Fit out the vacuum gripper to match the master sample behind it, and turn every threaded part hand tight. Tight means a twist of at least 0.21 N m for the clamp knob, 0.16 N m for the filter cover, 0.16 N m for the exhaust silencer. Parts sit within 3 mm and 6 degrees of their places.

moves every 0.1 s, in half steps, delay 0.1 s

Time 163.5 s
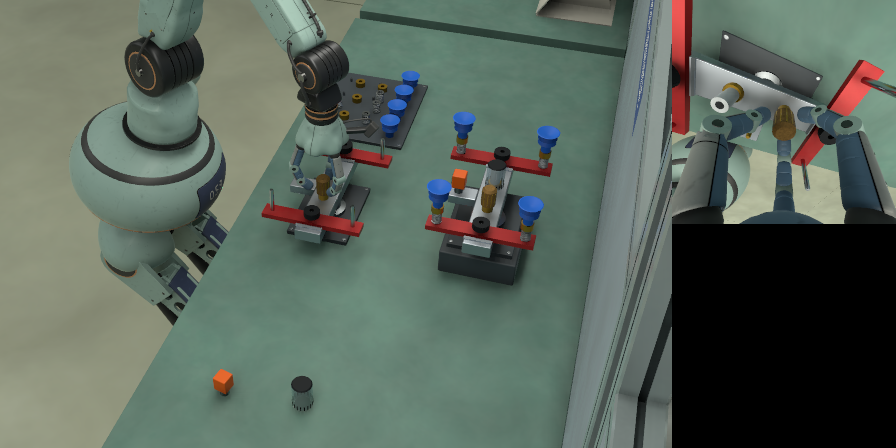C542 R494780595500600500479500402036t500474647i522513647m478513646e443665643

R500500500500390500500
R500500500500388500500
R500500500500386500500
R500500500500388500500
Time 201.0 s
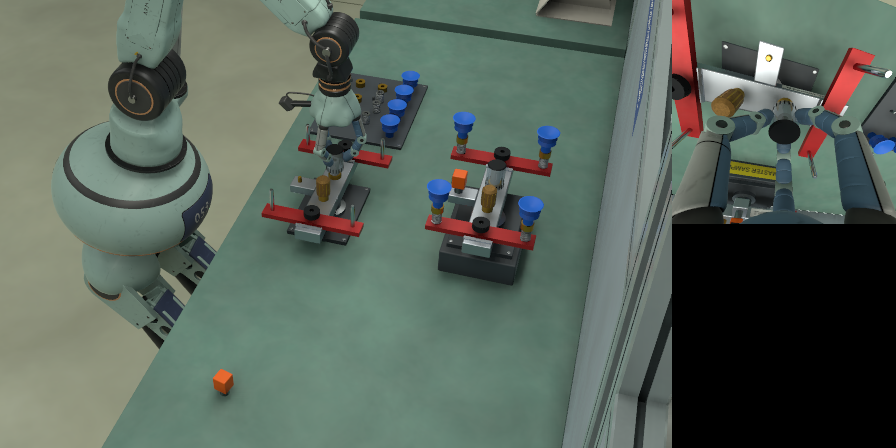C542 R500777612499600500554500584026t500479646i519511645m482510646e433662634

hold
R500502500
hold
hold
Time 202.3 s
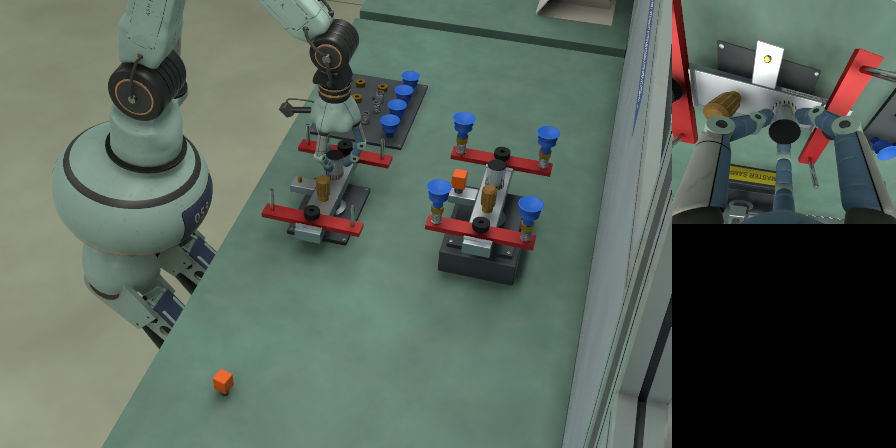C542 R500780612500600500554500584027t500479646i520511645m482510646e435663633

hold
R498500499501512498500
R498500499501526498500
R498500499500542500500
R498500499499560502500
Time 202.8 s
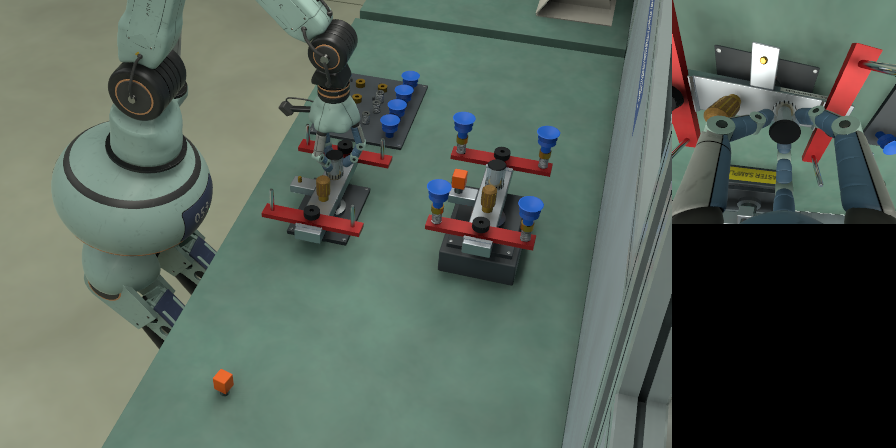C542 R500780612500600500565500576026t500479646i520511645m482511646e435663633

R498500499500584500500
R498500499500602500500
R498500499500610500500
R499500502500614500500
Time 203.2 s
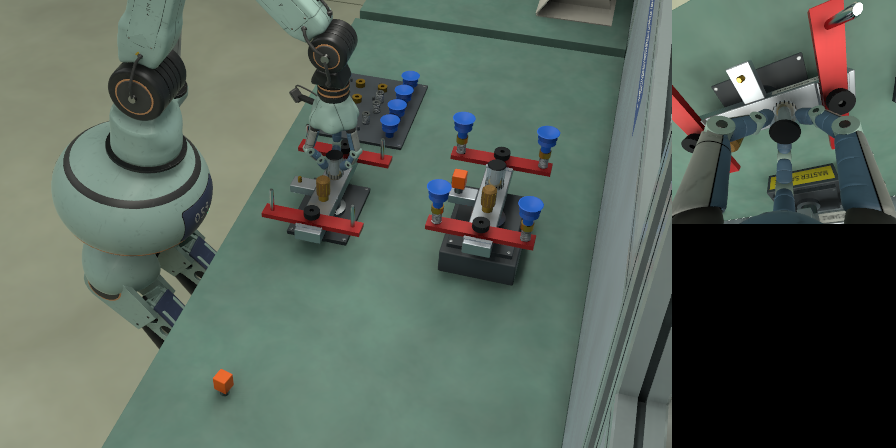C542 R499780612500600500595500530026t500479646i520511645m483511646e435663633

R499500502501614498500
R499500502501612498500
R499500502500612500500
R500500500502614501500
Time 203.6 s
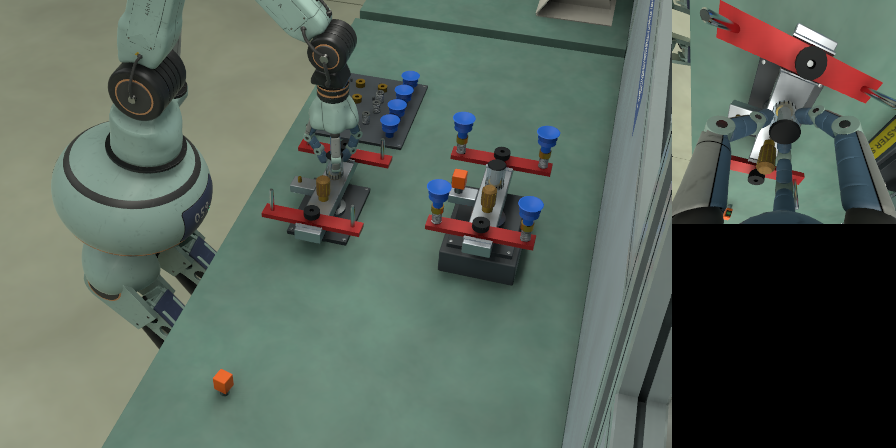C542 R499780612500600500578500438026t500479646i520511645m482511646e435663633

R500500500500612500500
R502500501500612500500
R502500501501610498500
R502500501500610500500
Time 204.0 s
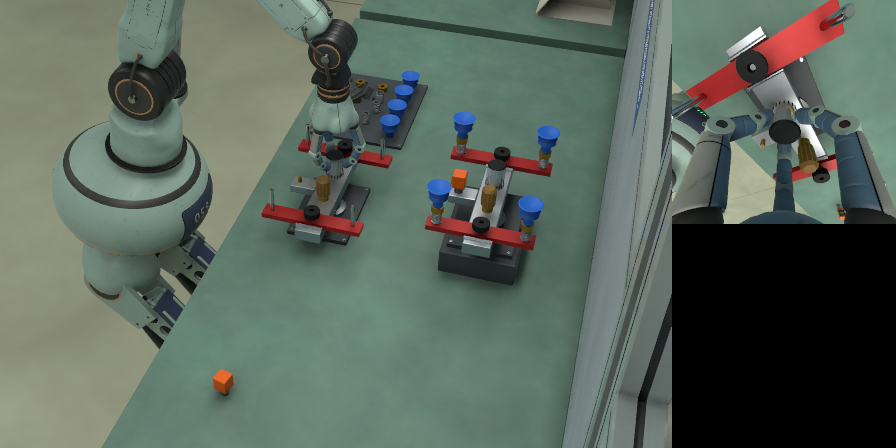C542 R499780612500600500503500400026t500479646i520511645m482511646e435663633

R502500501500612500500
R502500501500614500500
R502500501500610500500
R503500499500612500500
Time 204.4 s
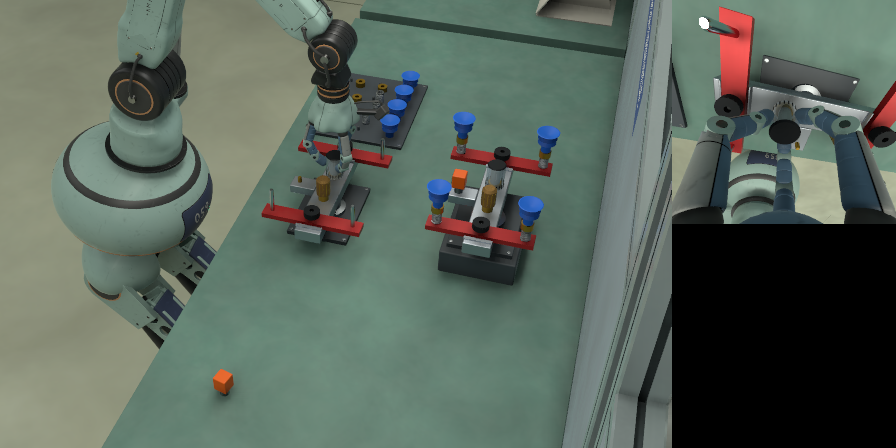C542 R500780613500600500434500425026t500479646i520511645m482511646e435663633

R503500499500612500500
R501500498500604500500
R501500498500566500500
hold
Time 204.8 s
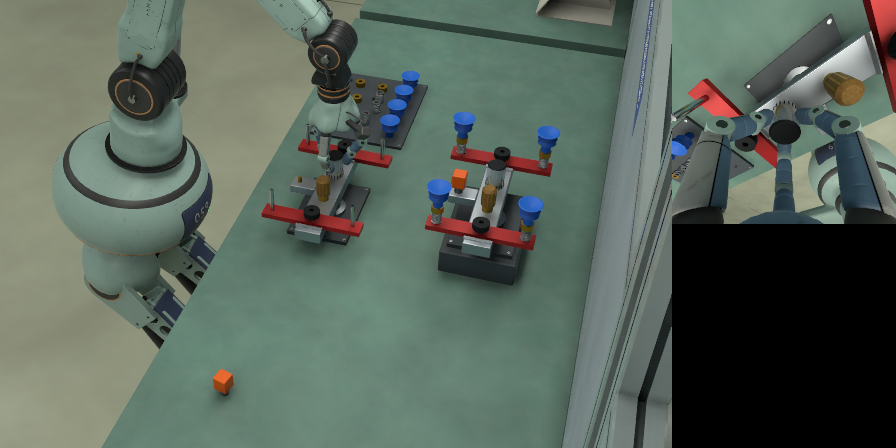C542 R500780612501600500400501504026t500479646i520511645m482511646e435663633

hold
hold
Rt500509496i488494495m511493495
R500500500499498502500t500499500i499500500m501500500
R500500500499496502500t500498500i502501500m498501500
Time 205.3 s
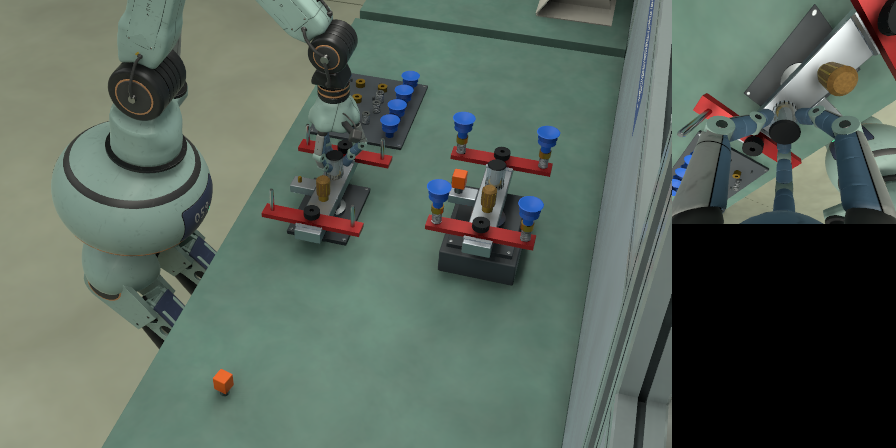C542 R500780612500600500400500508028t500478646i520511646m482511646e435663633

R501500498500490500500t500496500i503502500m497502500
R501500498500472500500t500494500i505503500m494504500
R500500500500450500500i506503501m493504500
R500500500500422500500t500496501i503502501
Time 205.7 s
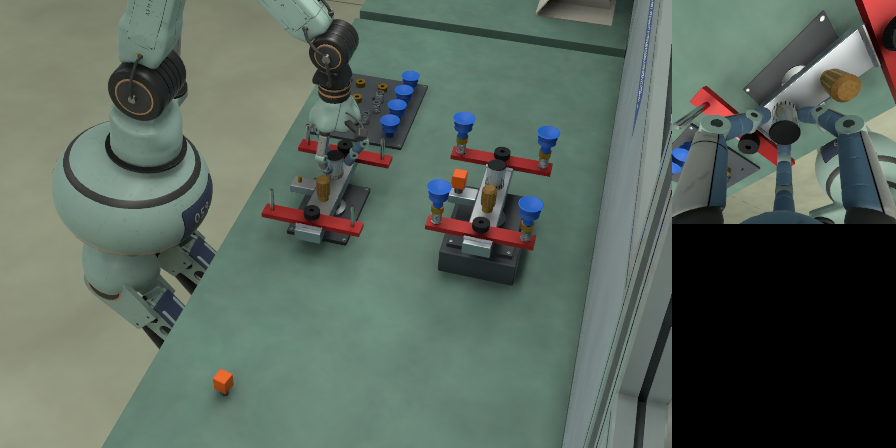C542 R500780612500600500400500492037t500473646i524514646m477514646e435663633

R500498500500400500500m498501500
R500498500500392500500
R498500499500390500500
R498500499500388500500
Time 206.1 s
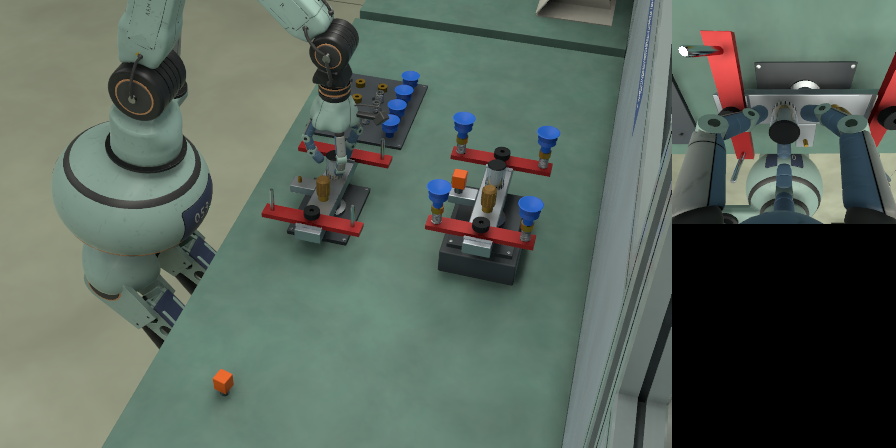C542 R500780612500600500433500426044t500470647i526515647m474515646e435663633

R500500500500388500500
R500500500500390500500
R500500500500388500500
R500500500500388500500
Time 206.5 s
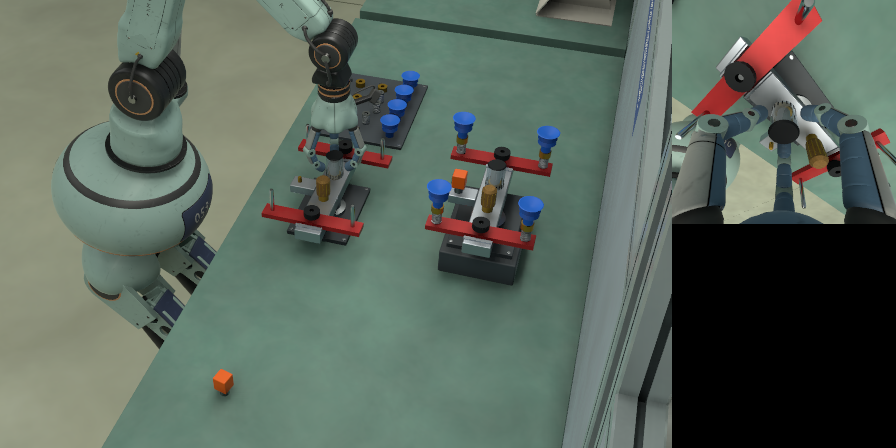C542 R500780612500600500512500401043t500470647i526515647m474515646e435663633

R500500500502388501500
R500500500502388501500
R500500500500386500500
R500500500500386500500
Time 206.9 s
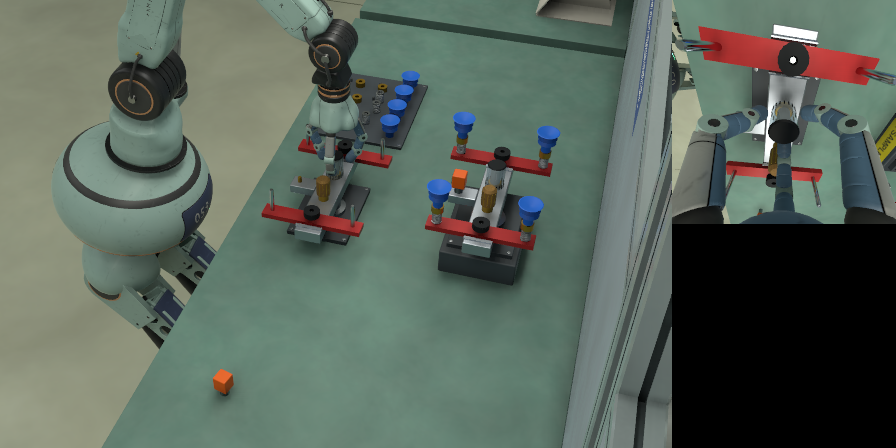C542 R500780612500600500583500445043t500470647i526515647m474515646e435663633

R500500500500390500500
R501500498500390500500
R500500500500388500500
R500500500500388500500
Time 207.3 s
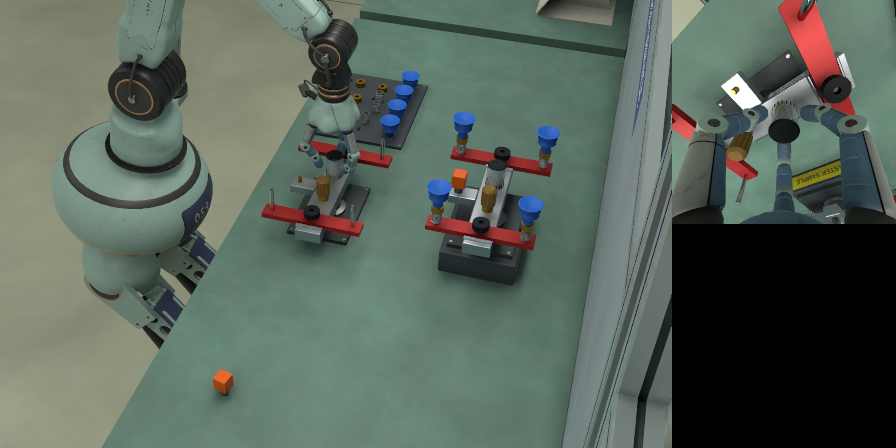C542 R500780612500600500593500537043t500470647i526515647m474515646e435663633

R500500500500388500500
R500500500500388500500
R500500500498388499500
R500500500498390499500
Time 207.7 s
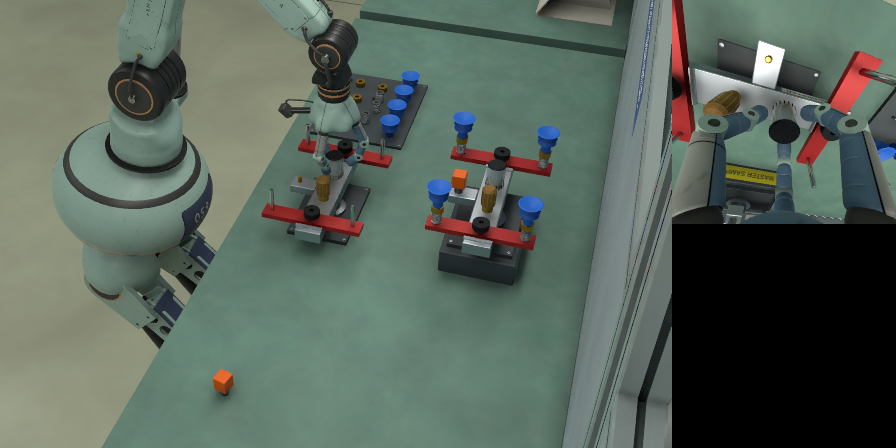C542 R499780612500600500542500591043t500470647i526515647m474515646e435663633

R500500500500390500500
R500500500500386500500
R500500500500386500500
R500500500500388500500
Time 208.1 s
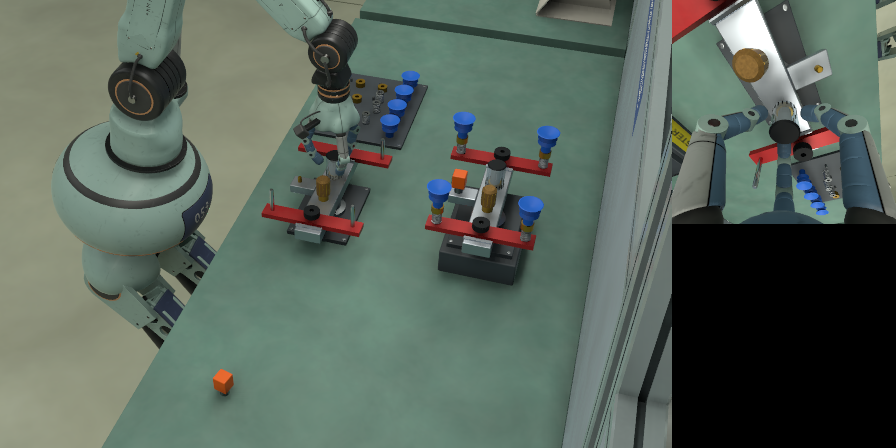C542 R500780612500600500450500587043t500470647i526515647m474515646e435663633

R500500500500396500500
R500500500500438500500
R500500500500480500500
hold
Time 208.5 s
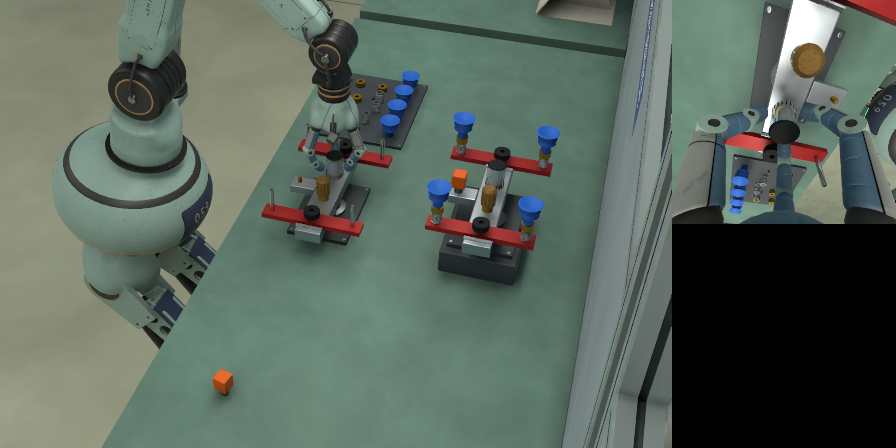C542 R500780612500600500415500552043t500470647i526515647m474515646e435663633

hold
Rt500505500i495497500m504498500
hold
Rt500505500m504498500
R500500500500502500500t500505500i495497500m504497500
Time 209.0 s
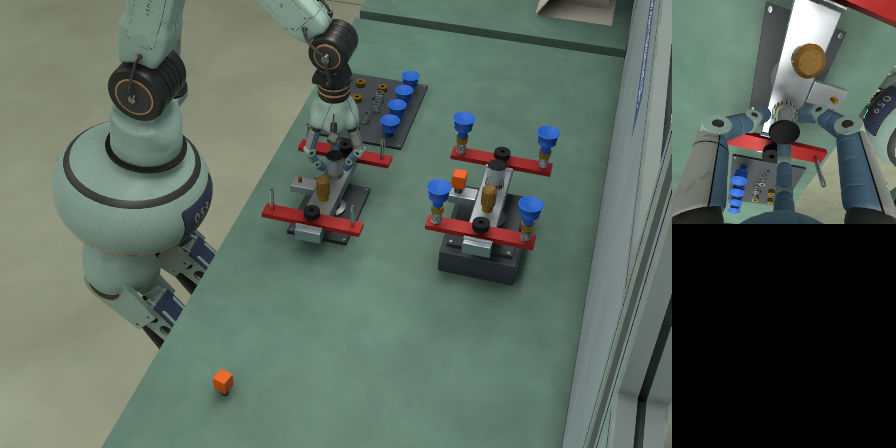C542 R500780612500600500415500552035t500475647i522513647m477513646e435663633

R500500500500504500500t500505500i495497500m504497500
R500500500500508500500t500505500
R500500500500516500500t500505498i494497497m505497498
R500500500500528500500t500514494i483490491m516491492
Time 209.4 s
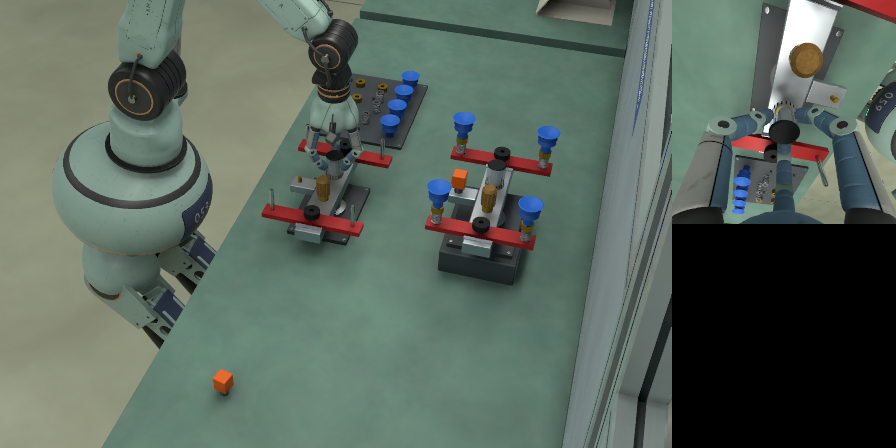C542 R500780612500600500419500558029t500478647i520511647m480512647e435663633

R500500500500562500500t500522488i473485482m526484483
R500500500500596500500t500524486i470483479m529482480
R500500500500612500500
R500498500500616500500i470484480m527483482
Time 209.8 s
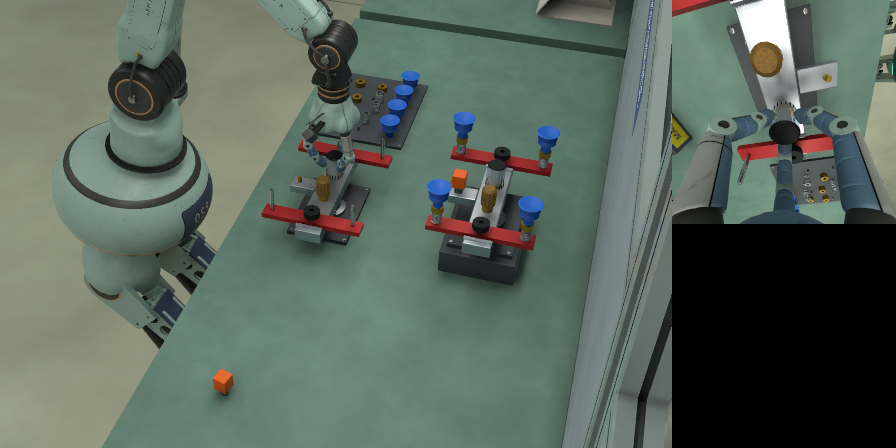C542 R499780612500600500470500595026t500480646i519510646m482512646e435663633

R499498502500614500500t500522488m527482482
R500498500500614500500
R502498501500616500500
R502498501500616500500
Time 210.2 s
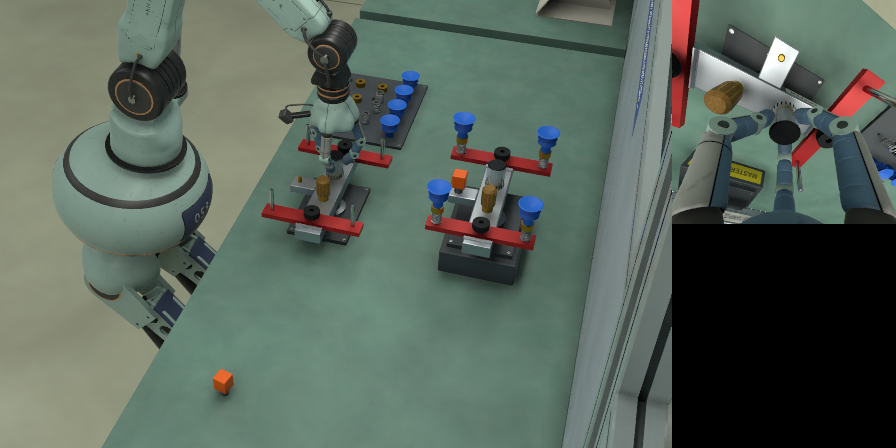C542 R499780612500600500545500589026t500480646i519510646m482512646e435663633

R502498501500612500500
R502498501500614500500
R500498500500616500500
R500498500500614500500
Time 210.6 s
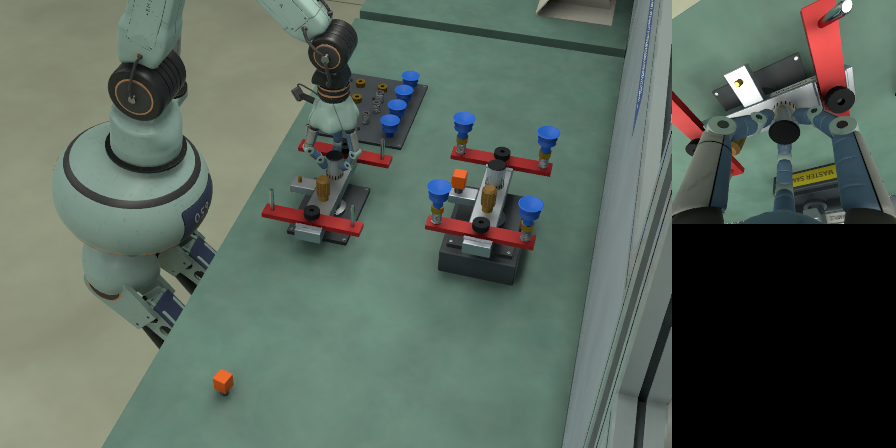C542 R499780613500600500597500524026t500480646i519510646m482512646e435663633

R501498498500614500500
R501498498501614498500
R501498498501616498500
R501498498500614500500i469486480m526482482
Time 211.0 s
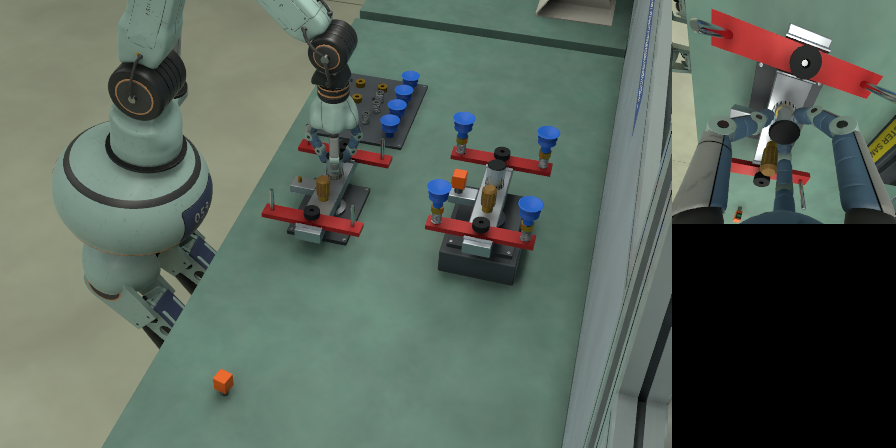C542 R500780613500600500573500432026t500479646i519510646m482511646e435663633

R501498498500612500500
R500498500500612500500
R500498500500614500500
R499498497500616500500
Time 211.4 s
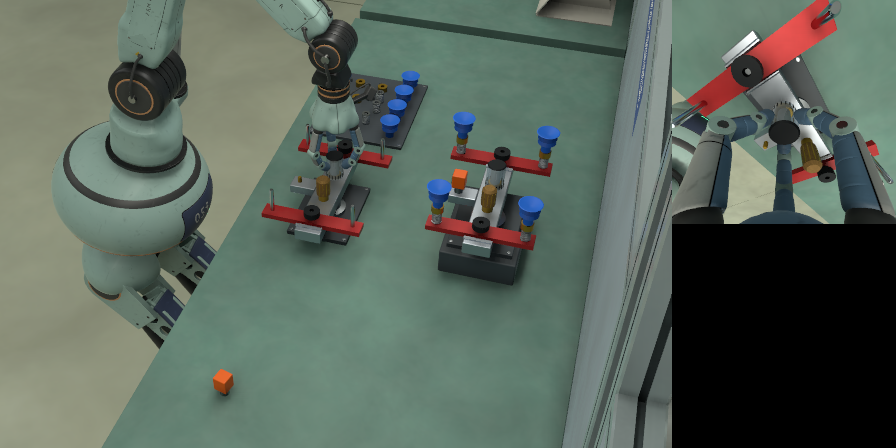C542 R500780613500600500505500400026t500479646i518511646m481511646e435663633

R499498497500612500500
R498500499500612500500
R498498499500614500500
R498498499500614500500
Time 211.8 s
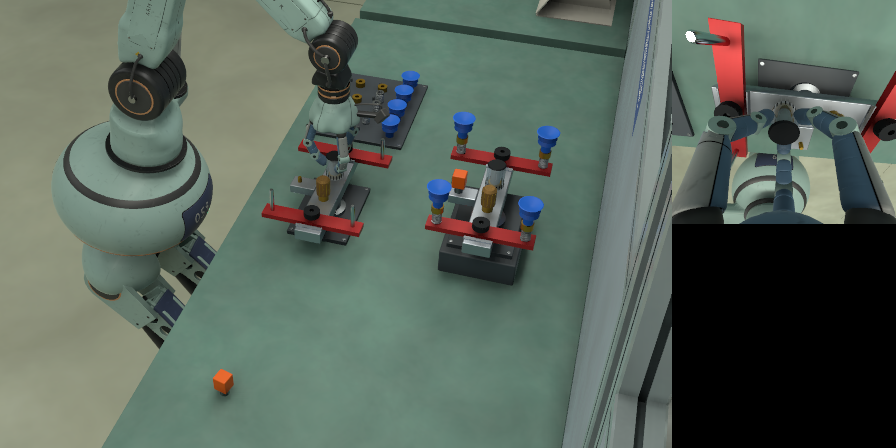C542 R500780612500600500420500440026t500479646i518510646m481511646e435663633

R498500499500614500500
R500498500500606500500
R500498500500566500500
hold
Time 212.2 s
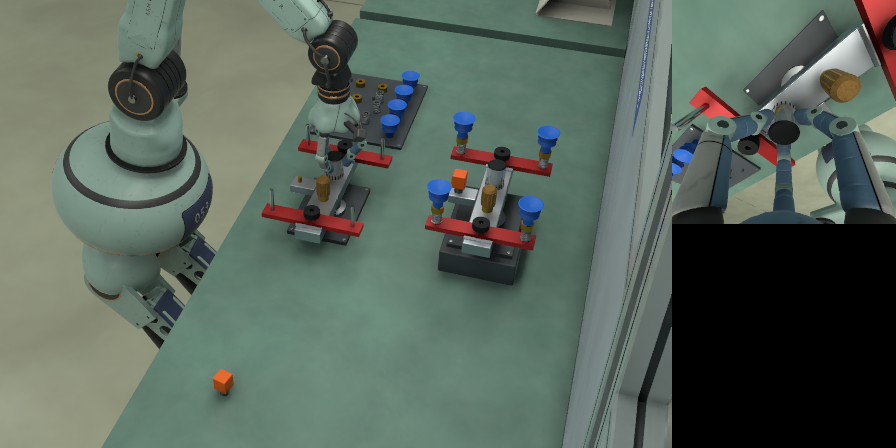C542 R500780612500600500400500504026t500479646i518511646m481511646e435663633

Rt500521489i473486483m524485484
Rt500517492i478489488m519488489
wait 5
Rt500509497i489494495m510493496
R500498500500498500500t500499500i499500500m501500500
R500498500500496500500t500498500i502501500m498501500
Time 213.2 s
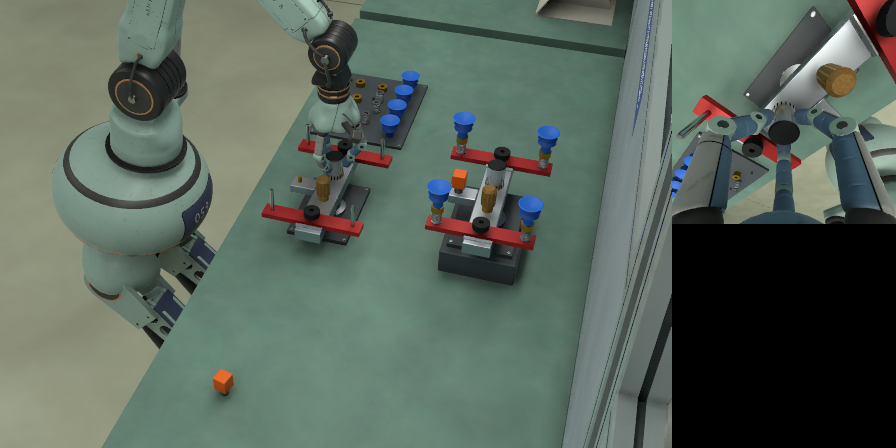C542 R500780612500600500400500508027t500479646i519511646m480511646e435663633

R500498500500492500500t500496500i503502500m497502500
R500498500500474500500t500493500i506504500m494503500
R500500500500450500500i506503500m494504500
R500500500500422500500m497502500
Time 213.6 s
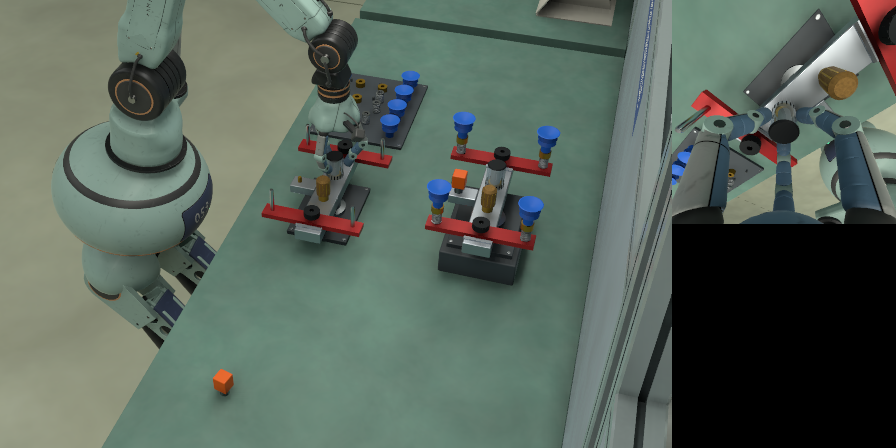C542 R500780612500600500400500493038t500473647i523514647m476513646e435663633

R500500500500400500500i502501500
R500500500500390500500
R500502500500388500500
R500500500500386500500
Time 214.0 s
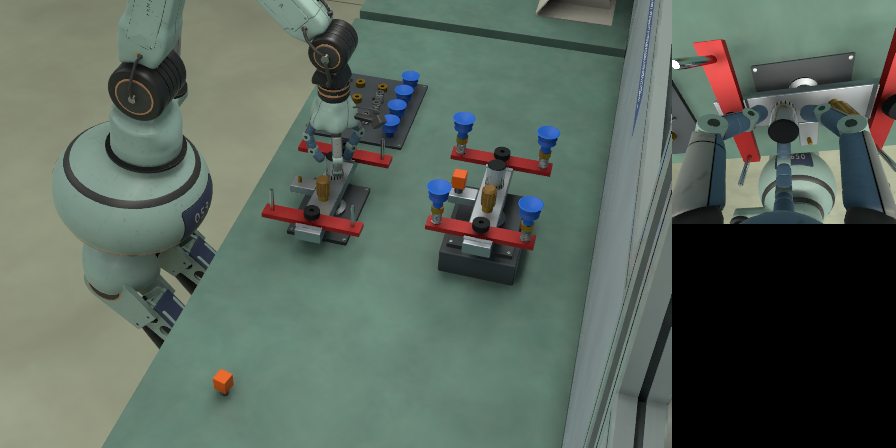C542 R500780612500600500433500426044t500470647i526515647m474515646e435663633

R500500500500390500500
R500500500500388500500
R500500500500388500500
R500500500500388500500
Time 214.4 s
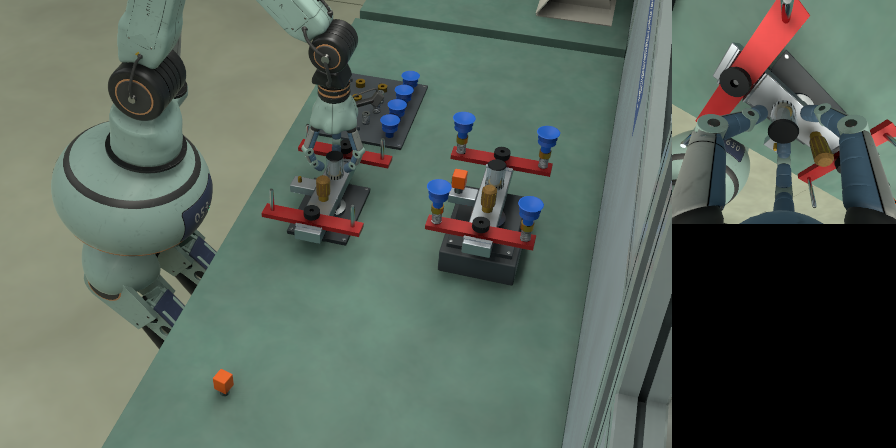C542 R500780612500600500502500400044t500470647i526515647m474515646e435663633

R500500500500388500500
R500500500500390500500
R500500500500390500500
R500500500500388500500
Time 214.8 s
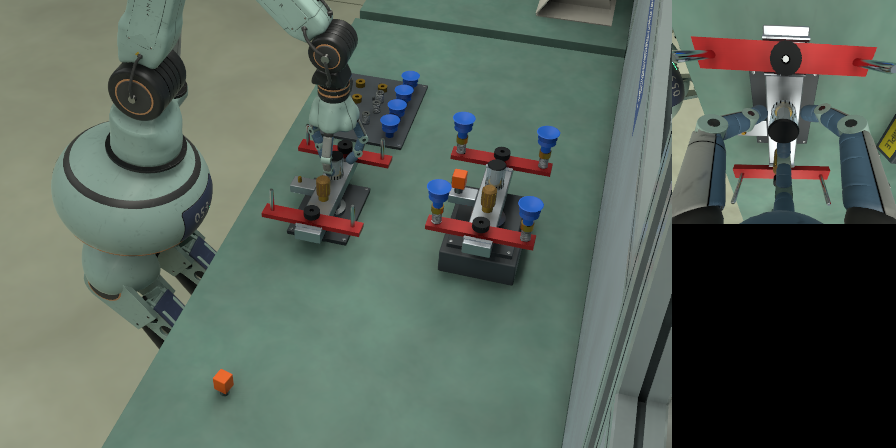C542 R500780612500600500577500436044t500470647i526515647m474515646e435663633

R500500500500388500500
R500500500500388500500
R500500500500388500500
R500500500499390502500
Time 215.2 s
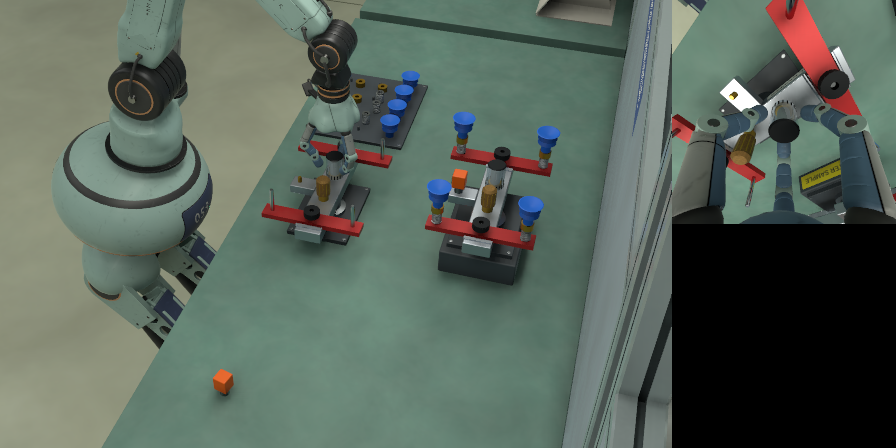C542 R500780612500600500596499527044t500470647i526515647m474515646e435663633

R500500500499388502500
R500500500500388500500
R500500500500388500500
R500500500500390500500
